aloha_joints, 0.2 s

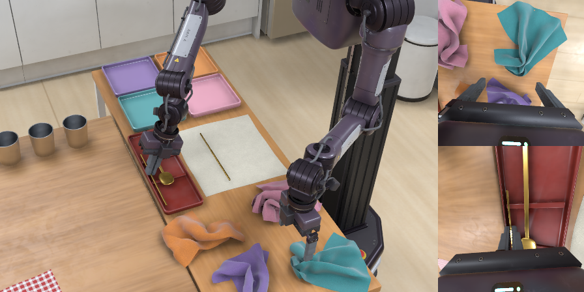R joints 67 -2 -107 44 -48 -20 46, 603 0 25, 35 -1 -94, -94 2 -35, 4. L joints 2 1 34 102 1 -104 -35, 392 442 109, 0 0 -100, 0 100 0, 110. Torso joints 791. Base. Camera 1023 1300 1339, -33 -67 -67, -91 42 3
[0.027, 0.022, 0.591, 1.781, 0.015, -1.814, -0.606, 1.00, 1.166, -0.027, -1.863, 0.764, -0.845, -0.353, 0.797, 0.03, 0.791, 0.000, 0.000, 0.000]

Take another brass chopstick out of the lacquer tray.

[0.027, 0.021, 0.591, 1.782, 0.015, -1.815, -0.606, 1.00, 1.188, 0.011, -1.848, 0.849, -0.875, -0.383, 0.830, 0.00, 0.791, 0.000, 0.000, 0.000]
